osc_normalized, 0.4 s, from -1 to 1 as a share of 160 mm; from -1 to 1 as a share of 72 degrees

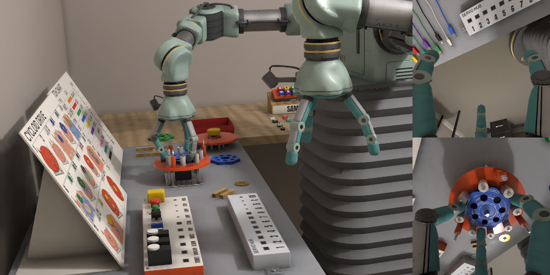R 540 -57 74, 0 0 -100, -100 1 0, 75, tips 0 -38 147, 53 31 147, -33 19 147. L 378 509 209, 0 0 -100, 0 -100 0, 142, tips 0 82 147, 71 -41 147, -71 -41 147. Base. Camera 781 1525 494, -19 -95 -23, -98 21 -6

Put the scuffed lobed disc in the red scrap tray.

[0.000, 0.000, 0.000, 0.000, 0.000, 0.000, 0.05, 0.000, 0.030, 0.000, -0.035, -0.021, 0.000, 0.027, -0.011, 0.000, 0.000, 0.000, 0.000, 0.000, 0.000, 0.000, -1.00, 0.000, 0.000, 0.000, 0.000, 0.000, 0.000, 0.000, 0.000, 0.000, 0.000, 0.000, 0.000]
